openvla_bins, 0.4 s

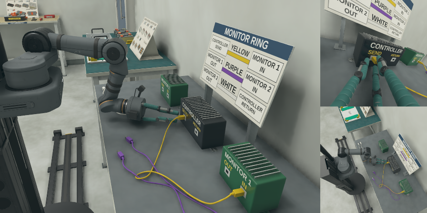R 62 37 1058, 97 17 -14, -2 -58 -81, 28. Base. Camera 560, 0 -89 -45

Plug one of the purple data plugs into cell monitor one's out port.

97 93 117 138 89 145 56 128 128 128
